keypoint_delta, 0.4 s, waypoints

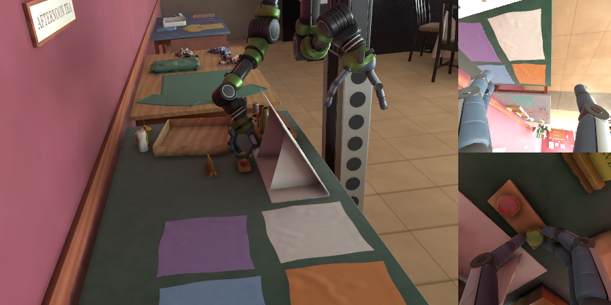R 3 702 1480, -3 100 1, -88 -3 47, 26, tips 0 -25 145, 12 20 146, -12 16 145. L 318 400 1120, -14 89 -44, 99 9 -12, 126, tips 0 75 145, 12 -74 147, -12 -74 147. Base. Camera 743, -3 42 90, 100 7 0

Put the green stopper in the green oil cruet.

R498498498507500498499500503t500499500i500502500m500502500 L500500500 B500500500
